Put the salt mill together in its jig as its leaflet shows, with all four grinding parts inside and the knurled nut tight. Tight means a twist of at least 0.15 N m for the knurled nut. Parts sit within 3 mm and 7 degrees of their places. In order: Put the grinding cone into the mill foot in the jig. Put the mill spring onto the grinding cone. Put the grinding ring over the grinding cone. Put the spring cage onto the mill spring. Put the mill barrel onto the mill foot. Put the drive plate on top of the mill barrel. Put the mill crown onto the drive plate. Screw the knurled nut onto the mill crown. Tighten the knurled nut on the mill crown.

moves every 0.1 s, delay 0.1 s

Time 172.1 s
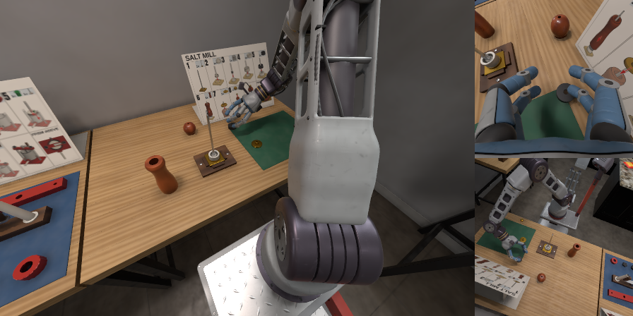C549 R492605400424562481486513598048t518468646i518532646m482532646r482468646e537498346

R495503513500503499500
R497502507
hold
hold
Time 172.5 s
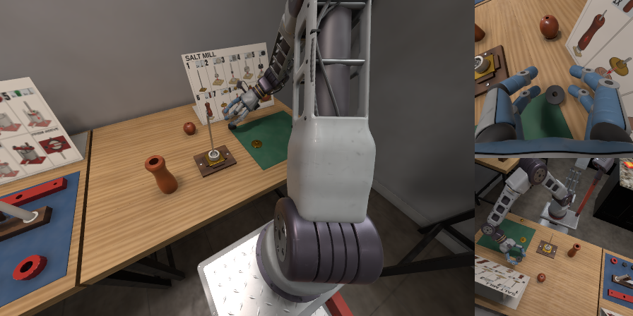C549 R491605404424563482488514598049t518468646i518533647m482532646r482468646e537499347

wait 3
R500501500
R501502500
R501504500
R501505500
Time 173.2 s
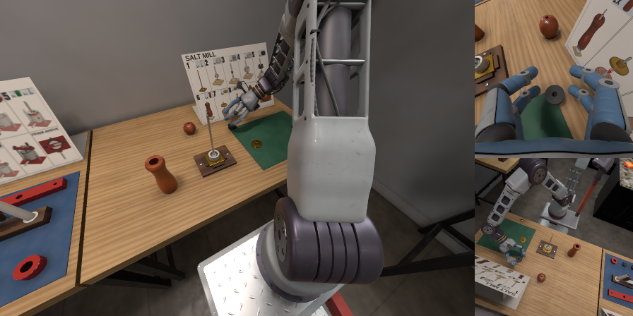C549 R491606404424563482488513598049t518468646i518533647m482532646r482468646e537500347

R500506500
R501506500
R501506500
R501506500
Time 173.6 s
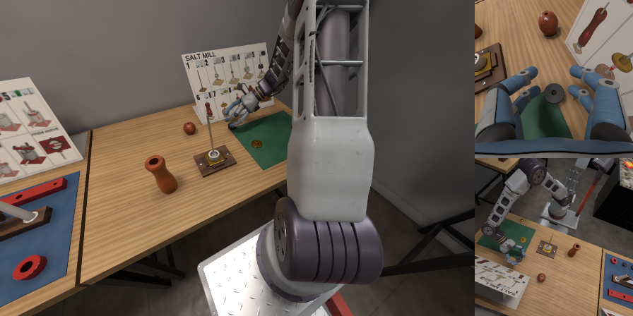C549 R491608404424563482488513598049t518468646i518533647m482532646r482468646e537501349

R500506499
R500506499
R500506499
R501506499
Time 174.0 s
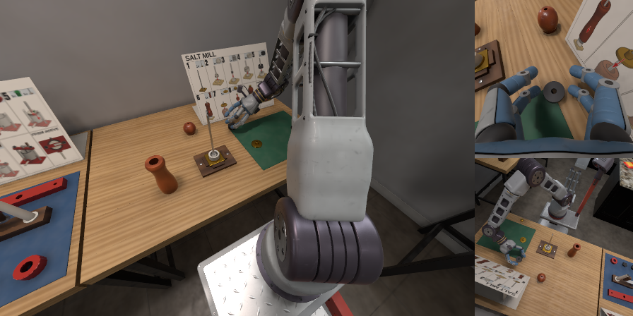C549 R491611403424563482488513598049t518468646i518533647m482532646r482468646e537502350

R501505499
R501504500
R500504500
hold
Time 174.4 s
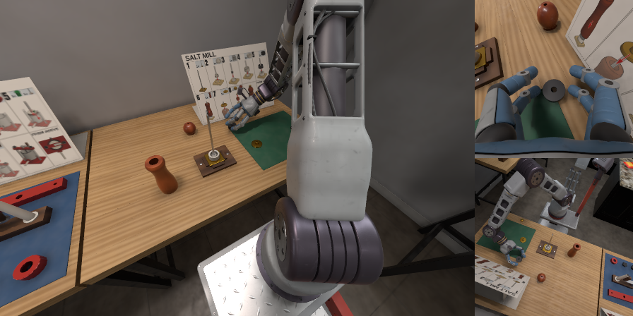C549 R492613403424563482488513598049t518468646i518533647m482532646r482468646e537503351

hold
R500500500
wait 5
R500500499t500501500i500498500m500499500r500501500
R500500498t500505499i500493499m500493499r500507499
